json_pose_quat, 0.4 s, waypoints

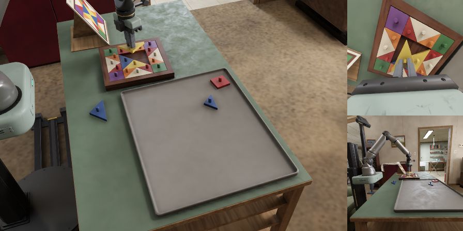R 531 168 93, 0 0 -100, 45 -89 0, 11. Base. Camera 394 -947 800, 18 68 -71, 95 -30 -5
{"arm": {"position": [0.531, 0.168, 0.093], "rotation": [0.000, -0.973, -0.233, 0.000], "gripper": 0.011}, "base": [0.000, 0.000, 0.000]}

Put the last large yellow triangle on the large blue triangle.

{"arm": {"position": [0.532, 0.183, 0.066], "rotation": [0.002, -0.969, -0.247, -0.003], "gripper": 0.000}}
